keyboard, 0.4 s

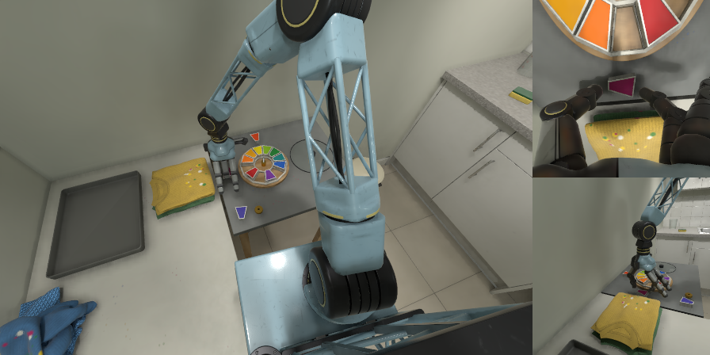R -170 772 580, 0 100 1, 18 1 -98, 63, tips 0 -45 176, 30 125 157, 0 42 178, -30 125 157. Camera 824, 0 83 56, 100 0 0

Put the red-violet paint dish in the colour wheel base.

> f9 s1
